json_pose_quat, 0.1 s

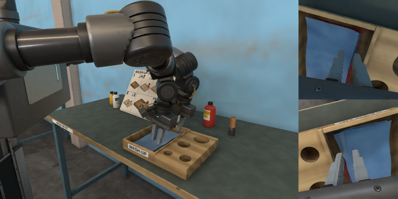R 487 50 68, -15 14 -98, -71 67 21, 18. L 583 153 68, -15 14 -98, 71 -67 -20, 17. Base. Camera 437 -580 401, 3 96 -27, 100 -4 -2
{"right": {"position": [0.487, 0.050, 0.068], "rotation": [0.040, 0.395, -0.913, -0.095], "gripper": 0.018}, "left": {"position": [0.583, 0.153, 0.068], "rotation": [0.094, -0.913, -0.395, 0.040], "gripper": 0.017}, "base": [0.000, 0.000, 0.000]}

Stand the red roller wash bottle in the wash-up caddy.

{"right": {"position": [0.485, 0.051, 0.090], "rotation": [0.037, 0.401, -0.912, -0.083]}, "left": {"position": [0.580, 0.156, 0.092], "rotation": [0.081, -0.911, -0.402, 0.034]}}
